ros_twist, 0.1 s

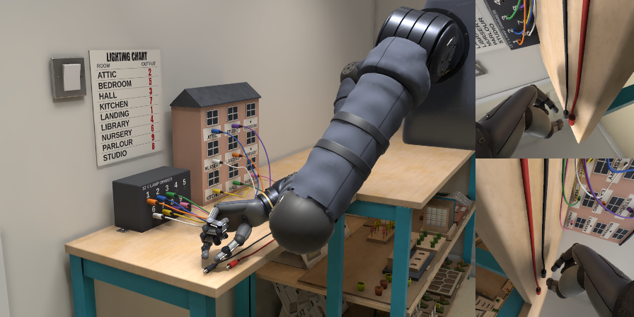R 431 -232 808, 3 -88 -47, 100 4 0, 6, tips 15 32 124, 15 62 126, 6 44 74, -10 40 66, -22 39 59. L 402 331 809, -5 88 -47, -100 -6 1, 5, tips 15 -32 125, 16 -62 125, 6 -44 74, -10 -40 66, -21 -39 59. Base. Camera -183 1057 1199, 57 -79 -21, -81 -58 -1

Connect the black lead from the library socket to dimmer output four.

right_twist: {linear: {x: -0.005, y: 0.001, z: -0.042}, angular: {x: 0.00, y: 0.00, z: 0.00}}
right_gripper: {position: 0.006}
right_thumb: {thumb_x: 0.000, thumb_y: 0.000, thumb_z: 0.000}
right_index: {index_x: 0.000, index_y: 0.000, index_z: 0.000}
right_middle: {middle_x: 0.000, middle_y: 0.000, middle_z: 0.000}
right_ring: {ring_x: 0.000, ring_y: 0.000, ring_z: 0.000}
right_little: {little_x: 0.000, little_y: 0.000, little_z: 0.000}
left_twist: {linear: {x: -0.004, y: 0.003, z: -0.043}, angular: {x: -0.01, y: -0.06, z: 0.03}}
left_gripper: {position: 0.006}
left_thumb: {thumb_x: 0.000, thumb_y: 0.000, thumb_z: 0.000}
left_index: {index_x: 0.000, index_y: 0.000, index_z: 0.000}
left_middle: {middle_x: 0.000, middle_y: 0.000, middle_z: 0.000}
left_ring: {ring_x: 0.000, ring_y: 0.000, ring_z: 0.000}
left_little: {little_x: 0.000, little_y: 0.000, little_z: 0.000}
cmd_vel: {linear: {x: 0.000, y: 0.000}, angular: {z: 0.00}}
